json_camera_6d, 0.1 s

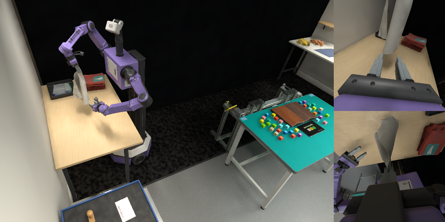R -709 -327 1803, 20 65 74, -46 -61 65, 2. L -618 -60 1860, -70 -26 67, 70 -42 58, 36. Base. Camera 2219, 8 -75 -65
{"right": {"position": [-0.709, -0.327, 1.803], "rotation": [-0.868, 0.464, -0.176, -0.456, -0.607, 0.651], "gripper": 0.002}, "left": {"position": [-0.618, -0.060, 1.860], "rotation": [-0.129, -0.870, -0.476, 0.703, -0.419, 0.575], "gripper": 0.036}, "base": [0.000, 0.000, 0.000]}

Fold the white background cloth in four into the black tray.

{"right": {"position": [-0.709, -0.327, 1.803], "rotation": [-0.869, 0.463, -0.175, -0.454, -0.607, 0.652], "gripper": 0.000}, "left": {"position": [-0.618, -0.060, 1.860], "rotation": [-0.129, -0.870, -0.476, 0.703, -0.419, 0.575], "gripper": 0.036}, "base": [0.000, 0.000, 0.000]}
